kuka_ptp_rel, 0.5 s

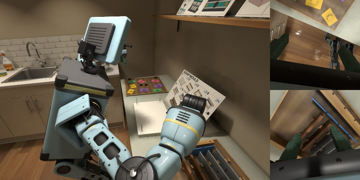R joints 135 76 -96 110 -81 99 -99, 432 -416 169, 0 0 -100, 71 70 0, 64. L joints 20 118 19 105 121 -94 22, 397 447 281, 0 0 -100, 0 -100 0, 110. Torso joints 416. Base. Camera 117 -729 674, 26 83 -49, 94 -33 -4

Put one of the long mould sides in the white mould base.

R: PTP_REL {A1 -2.52, A2 3.40, A3 -1.26, A4 -7.25, A5 -3.37, A6 -1.96, A7 36.96}
R: GRIP(34.2)
L: PTP_REL {A1 -0.35, A2 -0.08, A3 -0.14, A4 0.14, A5 -0.16, A6 0.29, A7 0.03}
SET_torso({t1 2.0})
